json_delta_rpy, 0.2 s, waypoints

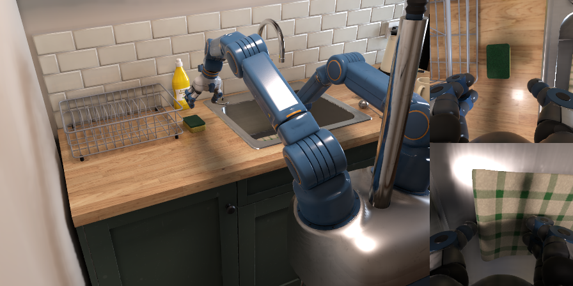R 600 -172 765, 6 0 -100, 100 -1 6, 69, tips 0 -47 116, 15 45 117, -15 45 117. L 688 196 1040, 34 16 -93, 8 -99 -14, 76, tips 0 50 116, 15 -49 118, -15 -49 118. Camera -603 672 1604, 81 -33 -48, -39 -92 -5

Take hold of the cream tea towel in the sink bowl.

{"right": {"position": {"x": 1.3, "y": -0.2, "z": -3.5}, "rotation": {"roll": -0.1, "pitch": -0.5, "yaw": -0.5}, "grip": 0.40, "thumb": {"thumb_x": 0.0, "thumb_y": 11.8, "thumb_z": 0.0}, "index": {"index_x": 0.0, "index_y": -11.2, "index_z": 0.0}, "middle": {"middle_x": 0.0, "middle_y": -11.2, "middle_z": 0.0}}, "left": {"position": {"x": 0.5, "y": -0.1, "z": -0.2}, "thumb": {"thumb_x": 0.0, "thumb_y": 0.3, "thumb_z": 0.0}, "index": {"index_x": 0.0, "index_y": 0.3, "index_z": -0.2}, "middle": {"middle_x": 0.0, "middle_y": 0.3, "middle_z": -0.2}}}
